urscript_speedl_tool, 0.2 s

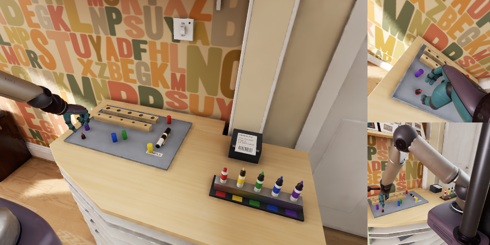R -450 567 740, 0 100 0, 41 0 91, 35, tips 15 22 124, 24 71 125, 6 72 125, -10 40 66, -22 39 60. Base. Camera 643, 0 59 80, 100 0 0

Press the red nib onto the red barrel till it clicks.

speedl(in_tool([0.002, 0.002, 0.014, 0.01, -0.02, -0.04]), a=5)
rq_move(162)
set_thumb([0.000, 0.000, 0.000])
set_index([0.000, 0.000, 0.000])
set_middle([0.000, 0.000, 0.000])
set_ring([0.000, 0.000, 0.000])
set_little([0.000, 0.000, 0.000])
set_base([0.000, 0.000, 0.00])
